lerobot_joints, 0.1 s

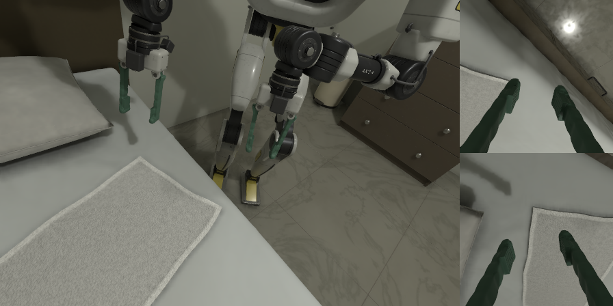R joints 83 64 -98 129 -58 -51 153, 349 -369 170, 22 -6 -97, 17 99 -2, 64. L joints 44 4 -66 103 -2 -98 60, 382 -44 158, 27 -1 -96, 13 99 2, 46. Torso joints 402. Camera 819 -174 562, -70 9 -71, -8 98 20
{"right_j1.pos": 82.7, "right_j2.pos": 64.0, "right_j3.pos": -97.6, "right_j4.pos": 129.1, "right_j5.pos": -58.3, "right_j6.pos": -51.0, "right_j7.pos": 152.5, "right_grip.pos": 51, "left_j1.pos": 44.1, "left_j2.pos": 3.8, "left_j3.pos": -66.5, "left_j4.pos": 102.9, "left_j5.pos": -1.7, "left_j6.pos": -97.7, "left_j7.pos": 60.5, "left_grip.pos": 37, "t1.pos": 402.1}

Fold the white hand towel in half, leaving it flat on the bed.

{"right_j1.pos": 77.1, "right_j2.pos": 61.3, "right_j3.pos": -99.2, "right_j4.pos": 127.7, "right_j5.pos": -49.5, "right_j6.pos": -63.6, "right_j7.pos": 152.0, "right_grip.pos": 28, "left_j1.pos": 51.7, "left_j2.pos": 6.5, "left_j3.pos": -77.9, "left_j4.pos": 100.0, "left_j5.pos": -1.2, "left_j6.pos": -89.5, "left_j7.pos": 67.7, "left_grip.pos": 28, "t1.pos": 402.2}
